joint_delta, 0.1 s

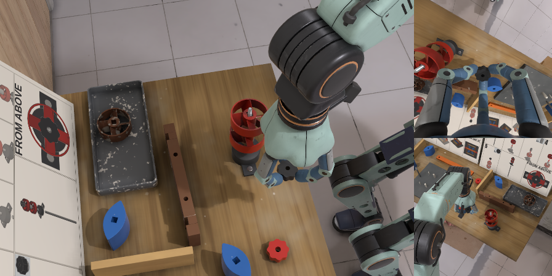R joints -18 8 105 -4 57 -64, 405 135 987, 0 0 -100, 10 99 0, 23, tips 0 -19 146, 17 10 146, -17 10 146. Torso joints 206. Base. Camera 590 464 1684, -10 -50 -86, -97 22 -1

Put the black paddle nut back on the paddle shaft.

R510485479502535398485t500515493i483488490m517489490 B500500500
